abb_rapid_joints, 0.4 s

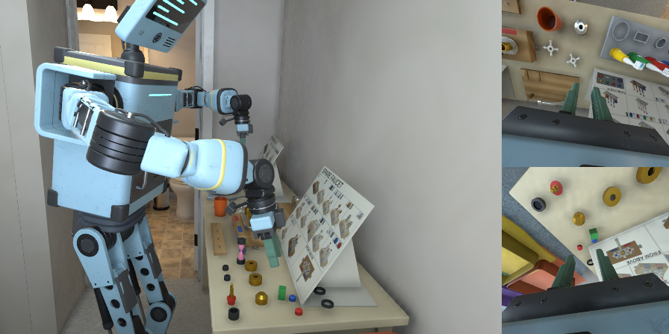R joints 89 50 -101 99 -113 64 -122, 507 -283 925, 29 -1 -96, 4 100 0, 41. L joints 96 93 -88 130 86 -86 51, 299 429 1047, 9 2 -100, -23 97 0, 24. Torso joints 515. Base. Camera 549 -1049 1317, -14 97 -22, 99 15 4
T_ROB_R: MoveAbsJ [89.2,50.3,-100.6,99.3,-113.4,64.1,-121.8], vmax, fine, tool0;
T_ROB_R: g_MoveTo 40.5;
T_ROB_L: MoveAbsJ [95.8,93.2,-88.0,130.3,85.9,-86.3,50.6], vmax, fine, tool0;
T_ROB_L: g_MoveTo 24.1;
Set_torso [514.6];
Set_base [0.0,0.0,0.0];

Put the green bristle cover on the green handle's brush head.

T_ROB_R: MoveAbsJ [82.6,42.3,-101.7,88.9,-120.7,57.0,-118.6], vmax, fine, tool0;
T_ROB_L: MoveAbsJ [95.8,93.3,-88.1,130.4,85.9,-86.3,50.6], vmax, fine, tool0;
Set_base [-0.1,0.1,0.0];
